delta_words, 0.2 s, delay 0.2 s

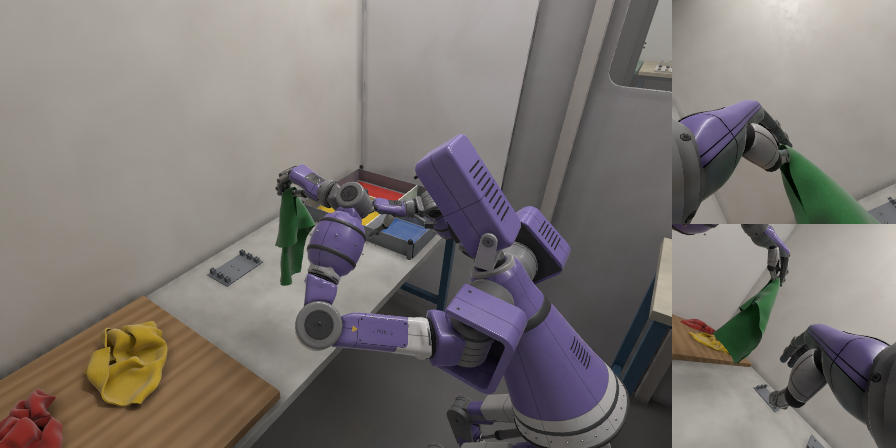R 72 687 1093, -70 72 -2, -72 -70 -1, 50, tips 15 14 124, 21 79 125, 4 79 126, -13 79 122. L -136 491 972, -63 62 46, 50 78 -37, 0, tips 15 -42 122, 21 -55 125, 4 -56 124, -13 -51 122. Base. Camera 1760, -1 52 85, 100 2 0

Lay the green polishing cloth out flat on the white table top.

R left 5 up 28 away 5 ccw 3 tipleft 7 open 1t500500500i500500500m500499500r500499500 L up 1 away 13 ccw 1t501490496i500508497m500502499r500500500 B500500500
